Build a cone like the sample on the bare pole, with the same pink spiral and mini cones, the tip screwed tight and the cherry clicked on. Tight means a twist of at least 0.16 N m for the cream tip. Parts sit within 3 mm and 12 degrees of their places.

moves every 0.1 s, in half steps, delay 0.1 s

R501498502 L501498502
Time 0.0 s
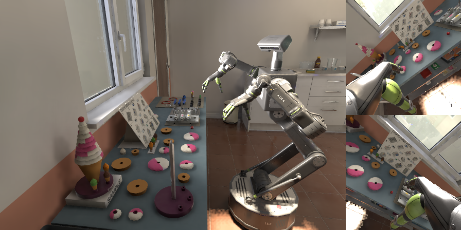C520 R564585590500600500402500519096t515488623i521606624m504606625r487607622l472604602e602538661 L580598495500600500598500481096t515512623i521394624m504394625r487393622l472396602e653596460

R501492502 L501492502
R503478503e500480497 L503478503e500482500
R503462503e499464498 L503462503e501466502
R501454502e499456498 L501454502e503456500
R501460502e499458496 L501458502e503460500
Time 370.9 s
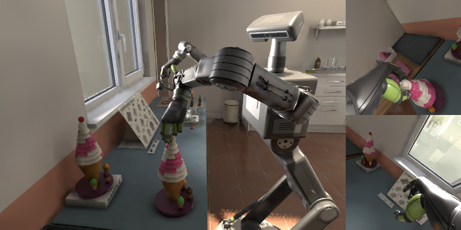C520 R493558549501598483400500493038t516510624i515583625m506543574r490540566l478539560e573551589 L496585419500600500546500589029t515475624i524432625m507431625r490460566l479461560e536517373

L503498497500534500500t501490498i499507499m499506498r500500498l500499498e512496480
L502498499500556500500t501484496i499509498m499508497r500500497l501500497
L503498497500578500500t500489498i499506499m500506498r500500497l501499497
L503498497500594500500t499489498r500500497l501499497e546520421
L503498497501600502500t499487497i499506498m500506498r500500497
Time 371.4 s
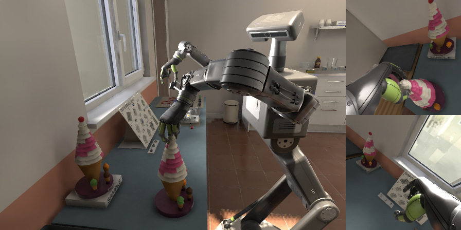C520 R493558549501598483400500493038t516510624i515583625m506543574r490540566l478539560e573551589 L496585420501600500589499546025t516474624i524435625m506433625r490459563l479460556e544519360

L503498497501602502500t499485496m500507498r500500497l500500498e558538416
L502498496500598500500i499507498r500500497l500500498
L502498496500594500500l500500498
L502498496501588502500r500499497l500499498
L502498496501582502500e527526473
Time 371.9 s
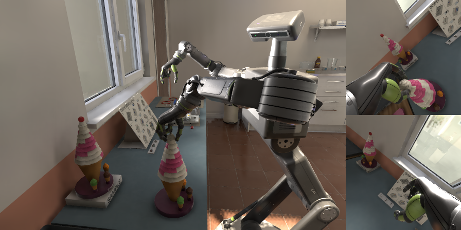C520 R493558549501598483400500493038t516510624i515583625m506543574r490540566l478539560e573551589 L497585420500600499591500458025t516473624i524434625m506433625r490459558l479460553e557530342

L502498496500580500500
L502498496502578499500t498486496r499499499l500499499
L500498497502578499500e480552498
L502498496502582499500
L502498496502588499500
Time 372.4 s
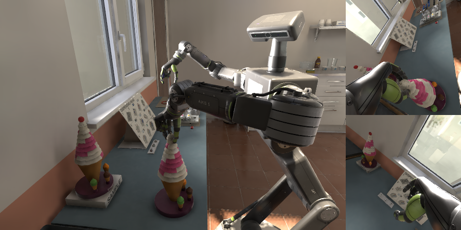C520 R493558548501598483400500493038t516510624i515583625m506543574r490540566l478539560e573551589 L496585419499600500537500407024t516473624i524434625m506433625r490458557l478458551e555539341

L500498497500594500500
L502498499499598498500e438510551
L503498497500602497500
L502498499500602497500
L502498499499596498500e439500573
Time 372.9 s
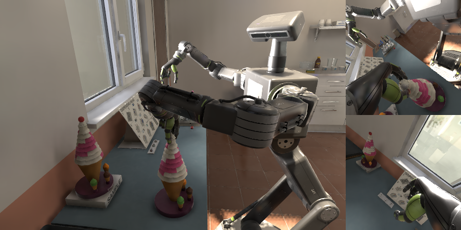C520 R493558549501599483400500493038t516510624i515583625m506543574r490540566l478539560e573551589 L496585419499600501448500414024t515473624i524434625m506433625r490458557l478458551e539543354

L503498500499580498500
L504498499499556498500
L504496499499528498500
hold
Lt498491498i500504499m500506498r500499499
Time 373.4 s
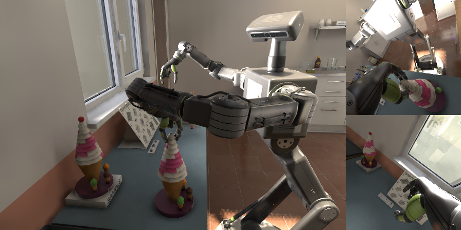C520 R493558549501598483400500492038t516510624i515583625m506543574r490540566l478539560e573551589 L496586419500600501417501444024t515473624i524435625m506433625r490458557l478458551e532543364

hold
hold
Li499504499
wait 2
L503496500500498500500t500494499i500502500m500503499
L503496500500494500500t500499500i500501500m500501500
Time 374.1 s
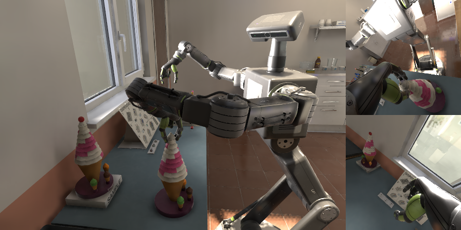C520 R493558548501598483400500493038t516510624i515583625m506543574r490540566l478539560e573551589 L496585419501600500417500444025t514474624i524435625m507433625r490457556l478458551e532543364

L504496499501484502500t500502500i500498500m500498500
L504496499501472502500t500504500i500496500m500496500
L503498497500444500500t500505500i500492500m500494500r500501502l500501501e530494460
L503500497500416500500t501504500r500502504l500502503
L502498496500402500500t501502500r500501503l501502506
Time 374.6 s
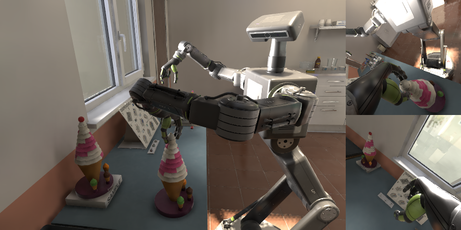C520 R493558549501598483400500493038t516510624i515583625m506543574r490540566l478539560e573552589 L497585419500600500448500414038t514480625i524428625m507427626r490458558l478459552e539543354

L502498496501400502500t501500500r500501506l500500504e560496438
L502498499501402502500l500500502
L502498499503402500500r500501505l500500502e559484455
L502500499503408500500r500500502e548472471
L503498500501414502500r500500502
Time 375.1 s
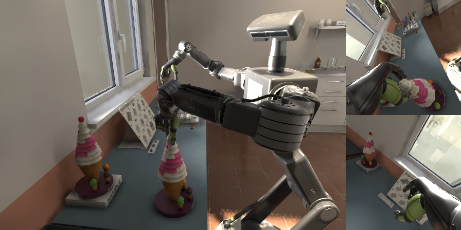C520 R493558548501598483400500493038t516510624i515583625m506543574r490540566l478539560e573551589 L496585419500600500537500407039t515480625i524426625m507426626r490460565l478460558e555539341

L503498500501418502500l501500501
L501498502501420502500
L500498500502420499500e498470510
L500498500502418499500l500501501e486460521
L503498500500414500500
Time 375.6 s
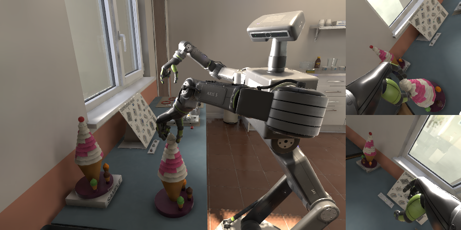C520 R493558548501598483400500493038t516510624i515583625m506543574r490540566l478539560e573551589 L496585419501600500587500452039t515480625i524426625m507426626r490460566l479460559e558533341

L503496500500408500500e460454549
L500496500500404500500
L500498500500402500500e444454577
L502500499500400500500
L502498499500400500500
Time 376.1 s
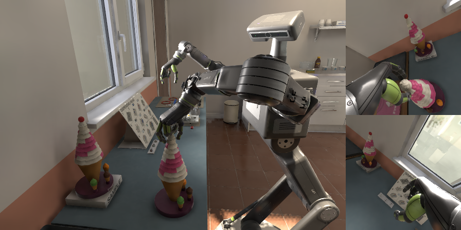C520 R493558548501599483400500493038t516510624i515583625m506543574r490540566l478539560e573551589 L496585419500600501593500537039t515480625i524426625m507426626r490460566l478461559e547521354

L503498500499402498500e452480586
L504500499499420498500
L504498499499444498500
L506498498500470497500
L503498497502490499500
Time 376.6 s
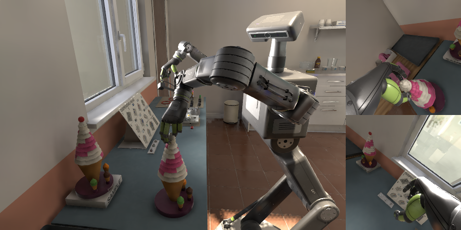C520 R493558549501598483400500493038t516510624i515583625m506543574r490540566l478539560e573551589 L496585420499600500546501589039t515480625i524426625m507426626r490460566l478461559e536517373

hold
L503500497
Lt500496500i500504500m500504500
L502498499500502500500t500494500i500507500m500506500
L502498499500504500500t500494499i499503500m500503499r500500499
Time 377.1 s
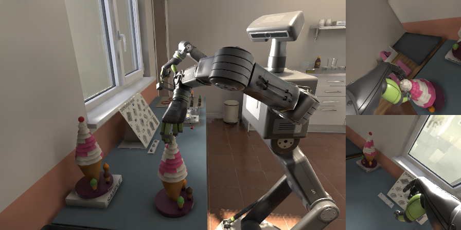C520 R493558549501598483400500492038t516510624i515583625m506543574r490540566l478539560e573551589 L496585419500600500544500590032t515477625i524430625m507430626r490460566l478461559e536517374

L503498497500508500500t500495500i500505500m500506500r501500500
L503498497500514500500t500499500i500505500
L502498496500530500500t500501500i500503500m499500500
L503498497500552500500t500494499i499502499m499502499r499500500e519500464
L503498497500574500500t500487497i499504498m500504498r499500497l501499498
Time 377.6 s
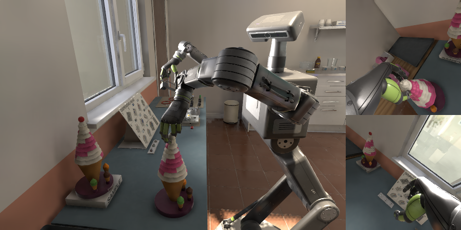C520 R493558549501598483400500492038t516510624i515583625m506543574r490540566l478539560e573551589 L496585419500600500560500580028t516476625i524433626m506432626r491460566l478461559e537517371

L502498499500592500500t500483496i499507498m500506498
L502498499501600502500t500485496r500500497l501500497e554528417
L503498497501602502500t500489497r500500497l501500498
L503498497498598501500t501488497l500500498
L502498499500594500500t501487497i499508498m500507498r500500497l500500498e549540439
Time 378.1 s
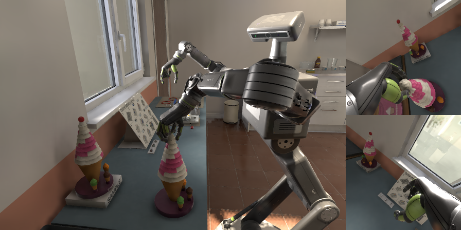C520 R493558548501598483400500493038t516510624i515583625m506543574r490540566l478539560e573552589 L497585419500600500600500494025t516473624i524433625m506433625r490460561l479460556e552526348

L502498499500590500500t500485496i499509498m500507497l500500498
L502498499500584500500r500499497l500499498
L503498497500580500500l500499498
L504498499501578502500r500499498l500499498
L503498500501578502500e486540499
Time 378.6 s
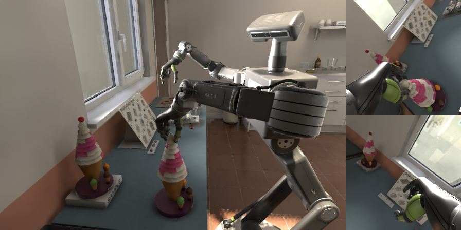C520 R493558548501598483400500493038t516510624i515583625m506543574r490540566l478539560e573551589 L496585419500600500566500425025t515473624i524433625m506433625r490459558l478459552e558534340

L503498497500582500500m500507498r500499498l500499498
L503498497500588500500
L504498499500594500500
L504498499498598501500r499498499
L504498499498602501500t501486497
